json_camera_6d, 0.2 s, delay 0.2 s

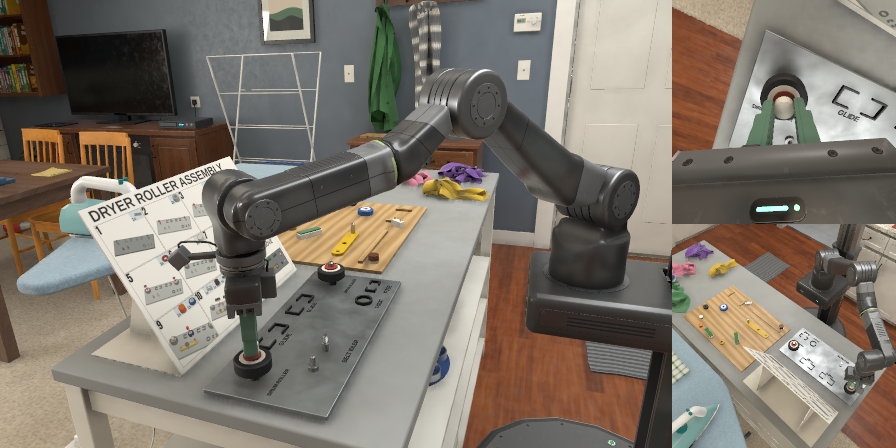R -128 178 758, 4 94 33, -14 -32 94, 21. Base. Camera 484, -4 -94 -33
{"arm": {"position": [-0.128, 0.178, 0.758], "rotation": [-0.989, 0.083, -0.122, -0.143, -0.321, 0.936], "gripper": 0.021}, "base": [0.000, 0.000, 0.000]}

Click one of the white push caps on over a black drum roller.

{"arm": {"position": [-0.128, 0.186, 0.761], "rotation": [-0.989, 0.084, -0.122, -0.143, -0.319, 0.937], "gripper": 0.001}, "base": [0.000, 0.000, 0.000]}
